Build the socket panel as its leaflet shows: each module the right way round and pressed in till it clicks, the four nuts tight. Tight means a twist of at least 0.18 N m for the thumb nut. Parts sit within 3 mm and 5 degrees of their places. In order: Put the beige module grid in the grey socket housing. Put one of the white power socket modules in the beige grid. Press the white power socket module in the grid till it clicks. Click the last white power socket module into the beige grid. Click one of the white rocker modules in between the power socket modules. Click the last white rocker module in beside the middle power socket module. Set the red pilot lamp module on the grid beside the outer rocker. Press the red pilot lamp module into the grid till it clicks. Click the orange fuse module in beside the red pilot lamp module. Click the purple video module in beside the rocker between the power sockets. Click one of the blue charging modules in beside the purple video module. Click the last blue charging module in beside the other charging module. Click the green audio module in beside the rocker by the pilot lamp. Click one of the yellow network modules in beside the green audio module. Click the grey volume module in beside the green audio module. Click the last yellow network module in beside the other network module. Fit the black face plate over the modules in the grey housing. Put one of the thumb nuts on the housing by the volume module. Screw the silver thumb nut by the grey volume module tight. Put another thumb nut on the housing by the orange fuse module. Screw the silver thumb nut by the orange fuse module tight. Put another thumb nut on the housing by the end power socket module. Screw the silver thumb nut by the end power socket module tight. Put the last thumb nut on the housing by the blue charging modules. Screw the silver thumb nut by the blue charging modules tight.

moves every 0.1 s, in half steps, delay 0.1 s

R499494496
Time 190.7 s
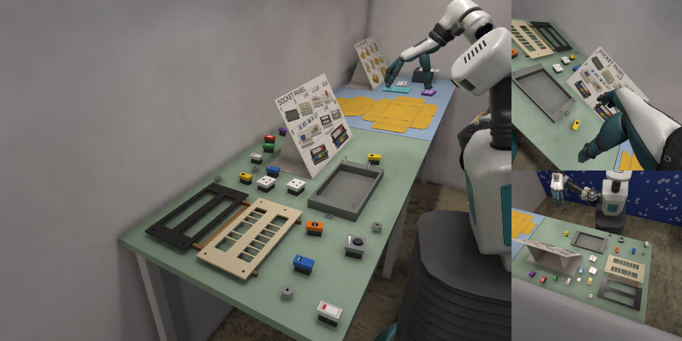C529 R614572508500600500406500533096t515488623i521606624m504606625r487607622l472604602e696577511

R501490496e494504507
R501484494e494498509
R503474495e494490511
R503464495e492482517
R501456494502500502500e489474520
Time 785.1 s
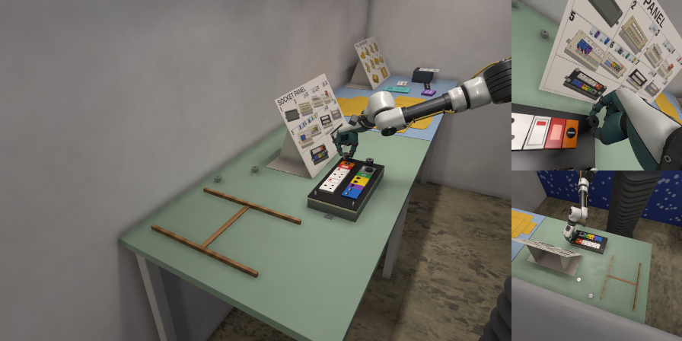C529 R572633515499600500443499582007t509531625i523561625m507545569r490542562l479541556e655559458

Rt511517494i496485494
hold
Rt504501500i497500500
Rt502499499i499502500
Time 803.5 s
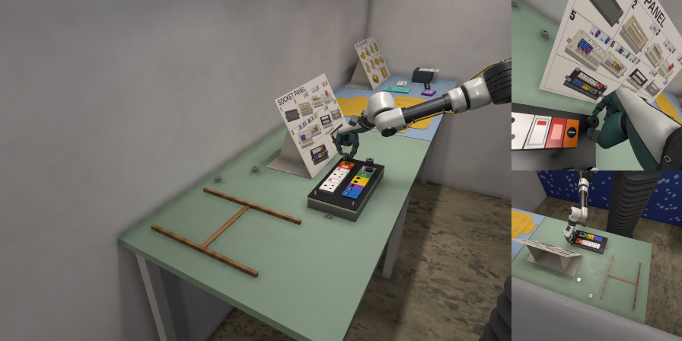C529 R572634515500600500443500582014t512526624i521567625m507545569r490542562l479541556e655559458

Rt494508499i506493499
Rt503512499i498489498
Rt510515498i493485496
Rt513511498
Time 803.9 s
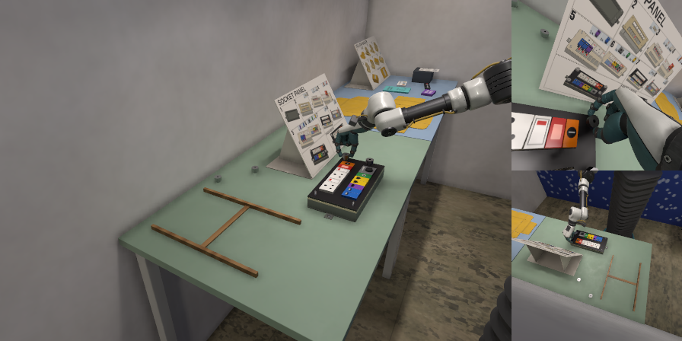C529 R572634515500600500443500582003t504534624i529559625m507545569r490542562l479541556e655559458

Ri494488496
Rt512511497i494488495
Rt513512497
Rt513513496i494487494
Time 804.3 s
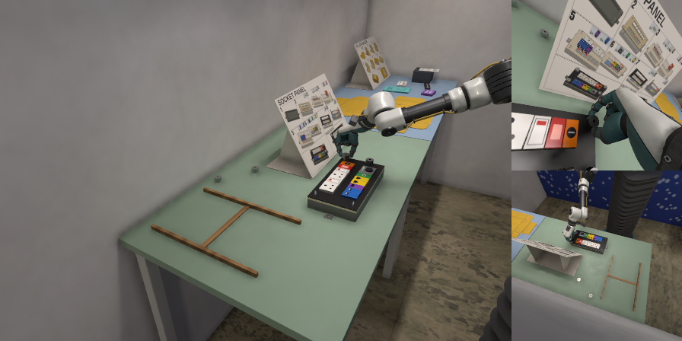C529 R572634515499600500443499582005t506532624i526560626m507545569r490542562l479541556e655559458

Rt513514495i494487494
Rt512515495i494486494
Rt511517494
Rt510518495i498484495
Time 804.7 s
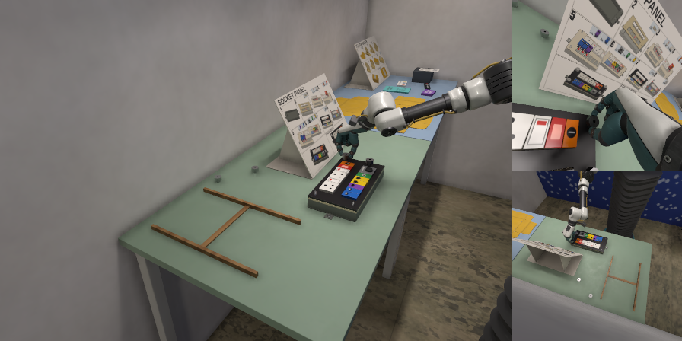C529 R572634515499600500443500582009t512529625i519563625m507545569r490542562l479541556e655559458

Rt505501500i497500500
Rt504499500i498502500
Rt503497499i498503499
Rt500498499i501502499
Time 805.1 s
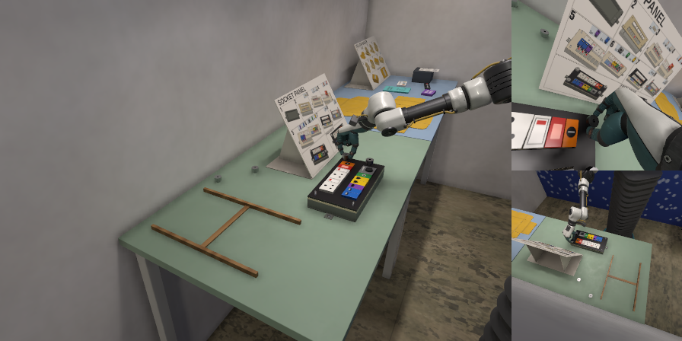C529 R573634515500600500443500582013t517527625i516566626m507545569r490542562l479541556e655559458

Rt493499499i506501499
Rt488502500i512498500
Rt486505500i513495500
Rt491507500i509494500
